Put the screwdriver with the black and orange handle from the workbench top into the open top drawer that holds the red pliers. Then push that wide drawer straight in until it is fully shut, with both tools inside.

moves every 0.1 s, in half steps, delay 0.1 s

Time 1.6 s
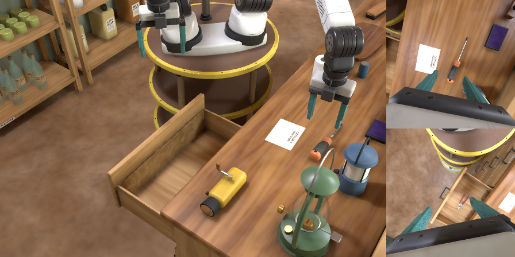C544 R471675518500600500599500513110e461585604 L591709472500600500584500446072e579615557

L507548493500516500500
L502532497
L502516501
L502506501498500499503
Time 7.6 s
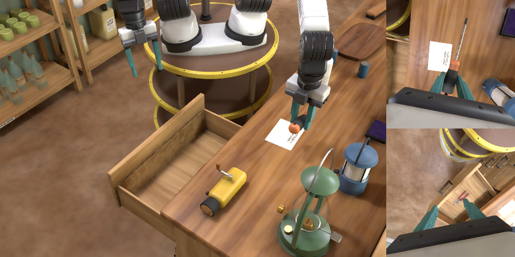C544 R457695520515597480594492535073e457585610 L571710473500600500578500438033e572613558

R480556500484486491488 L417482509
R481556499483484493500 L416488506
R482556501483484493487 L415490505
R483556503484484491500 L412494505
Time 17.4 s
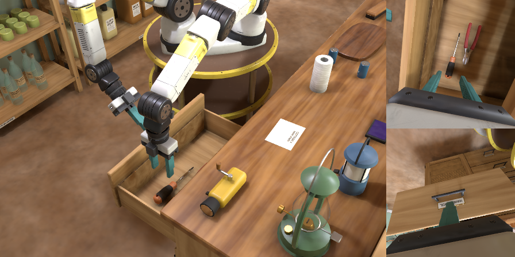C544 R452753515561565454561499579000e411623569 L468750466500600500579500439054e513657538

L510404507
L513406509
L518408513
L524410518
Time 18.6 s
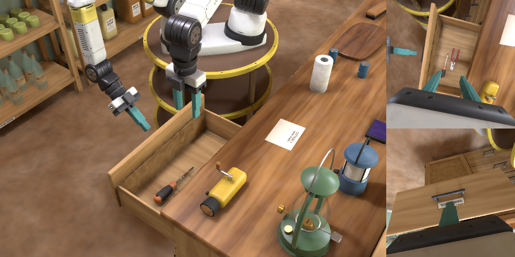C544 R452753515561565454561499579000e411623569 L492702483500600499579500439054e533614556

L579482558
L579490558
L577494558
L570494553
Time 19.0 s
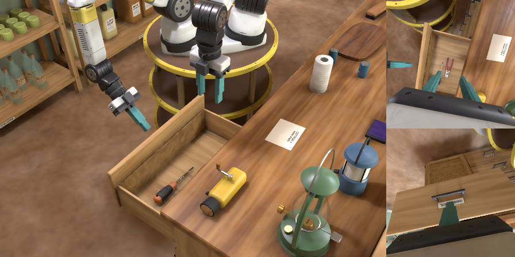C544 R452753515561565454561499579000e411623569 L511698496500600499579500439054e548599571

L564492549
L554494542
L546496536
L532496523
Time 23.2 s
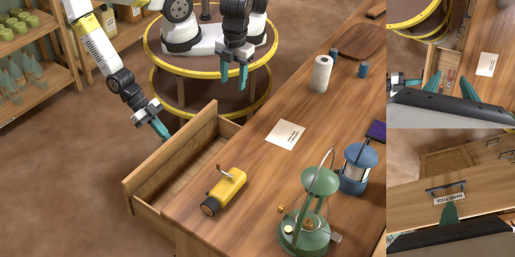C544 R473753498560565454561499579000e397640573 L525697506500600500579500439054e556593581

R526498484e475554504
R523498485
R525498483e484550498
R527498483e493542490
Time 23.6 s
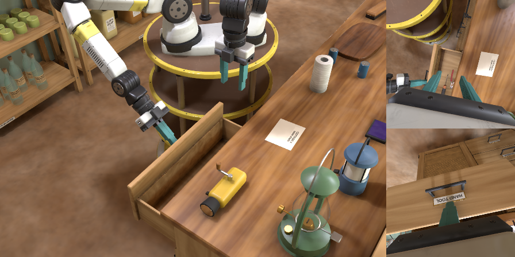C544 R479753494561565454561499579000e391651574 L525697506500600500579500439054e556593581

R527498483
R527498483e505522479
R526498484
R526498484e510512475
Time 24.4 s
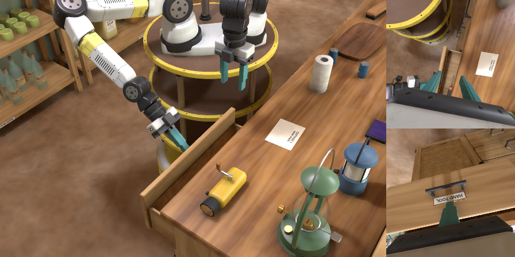C544 R489753486561565454561499579000e392660566 L525697506500600500579500439054e556593582

R526498484
R526498484
R526498484
R525500486
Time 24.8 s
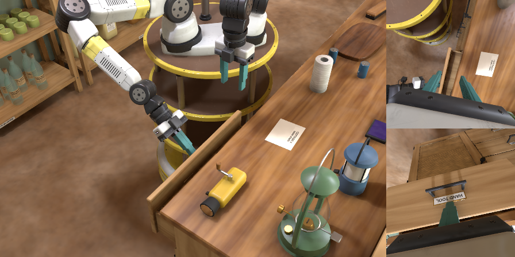C544 R495753481561565454561499579000e396662560 L525697506500600500579500439054e556593582

R526500484
R526500484
R526498484
R526498484
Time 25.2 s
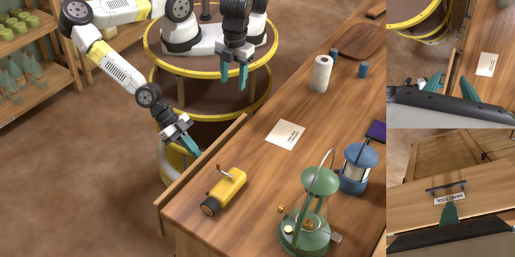C544 R499753478561565454561499579000e398664556 L525697506500600500579500439054e556593582

R526498484
R526498484
R525498486
R521498488
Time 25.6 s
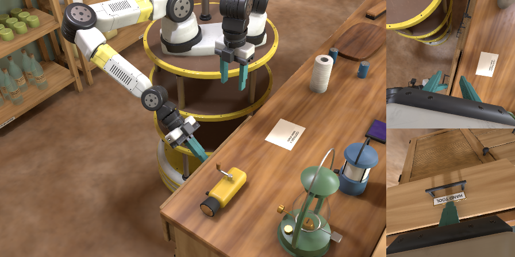C544 R505753474561565454561499579000e402665552 L525697506500600500579500439054e556593582

R519498491
R515498493
R511498495e506508492
R510498497
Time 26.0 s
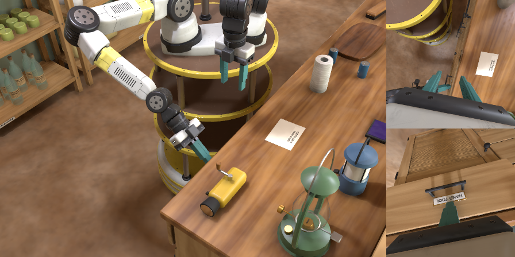C544 R508753472561565454561499579000e404666549 L525697506500600500579500439054e556593582

hold
hold
hold
R504498501
R507498497
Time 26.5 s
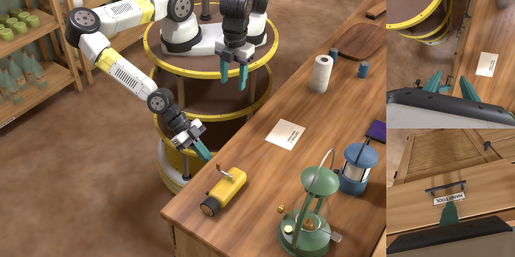C544 R509753471561565454561499579000e405667548 L525697506500600500579500439054e556593582

R510498497
R510498497
R510498497
R510498497
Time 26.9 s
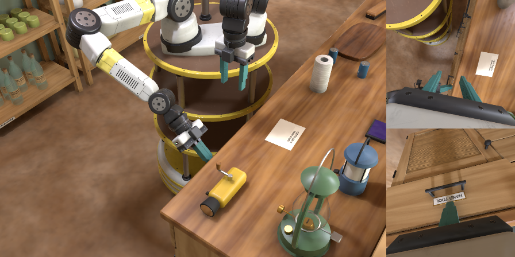C544 R510753470561565454561499579000e406667547 L525697506500600500579500439054e556593582

R510498497
R508498499
R508498499
R508498499
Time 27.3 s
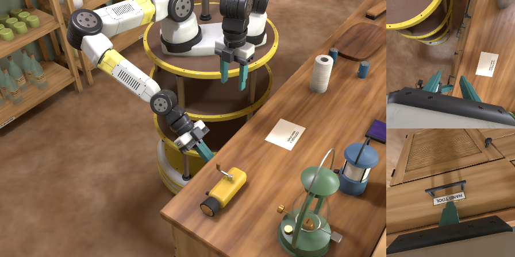C544 R512753469561565454561499579000e407667546 L525697506500600500579500439054e556593582

R507498497
R507498497
hold
R510498497
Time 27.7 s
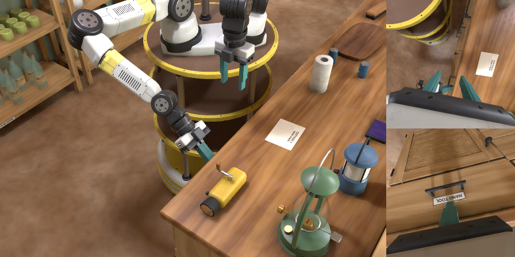C544 R512753468561565454561499579000e408667545 L525697506500600500579500439054e556593582

R511498495
R512498494
R502498501500500500500
hold
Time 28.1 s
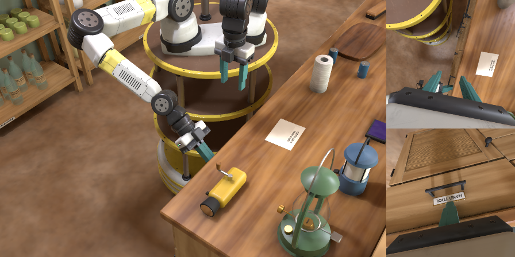C544 R512753468560565454561499579000e408666545 L525697506500600500579500439054e556593581

hold
hold
hold
hold
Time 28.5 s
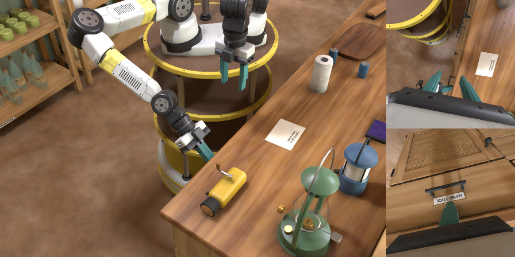C544 R512753468560565454561499579000e408666545 L526697506500600500579500439054e556593582

R496496505498500499500
R489494512
R476492522
R466486530500500500531
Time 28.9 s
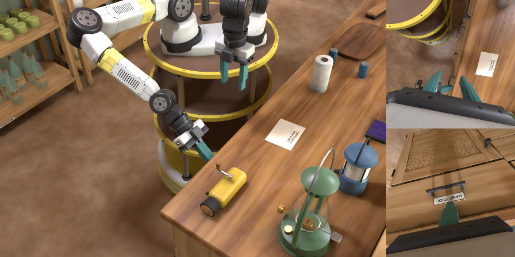C544 R510752470561565454561499579000e407666546 L525697506500600500579500439054e556593582

R458478534
R456472537500500500540
R455468539500500500540
R455466539500500500540
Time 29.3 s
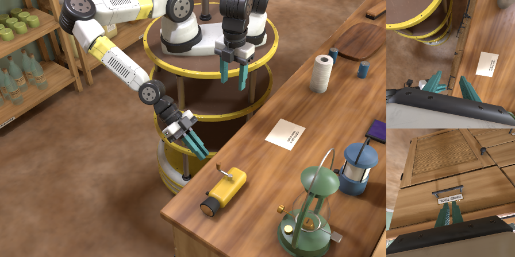C544 R501747477561565454561499579021e401658555 L525697506500600500579500439054e556593582

R456466537500500500540
R460464535500500500540
R465464531500498500539
R470468528
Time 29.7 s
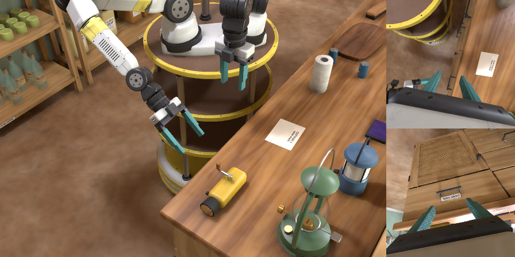C544 R491739485561564453561499579101e399644565 L525697506500600500579500439054e556593582

R479476519500500500500
R488486513
R495492506
hold
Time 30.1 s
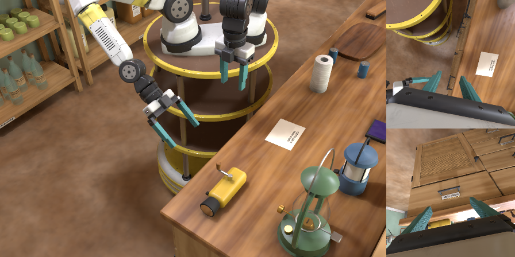C544 R487735488561564453561499579110e402634571 L525697506500600500579500439054e556593581

hold
hold
hold
hold
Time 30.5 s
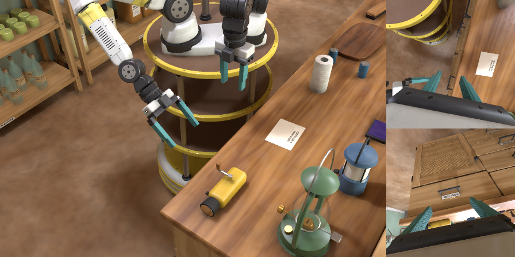C544 R487735488561564454561499579110e402633571 L525697506500600500579500439054e556593581

hold
hold
hold
hold
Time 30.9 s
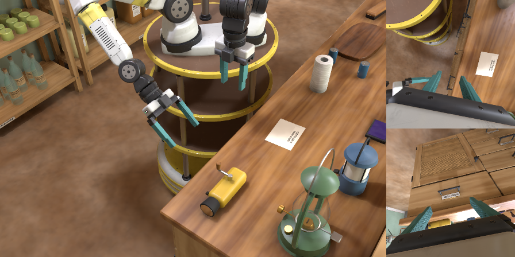C544 R487735488561564454561499579110e402633571 L525697506500600500579500439054e556593582

done
